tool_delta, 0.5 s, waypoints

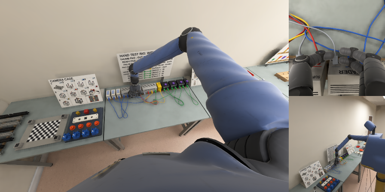R -100 839 648, -5 100 -1, -98 -5 -21, 12, tips 0 -18 158, 15 16 160, -15 16 160. Base. Head -12 52. Camera 881, 0 79 61, 100 0 0

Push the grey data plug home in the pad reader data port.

R500501499500500500499t500500500i500500500m500500500 B500500500
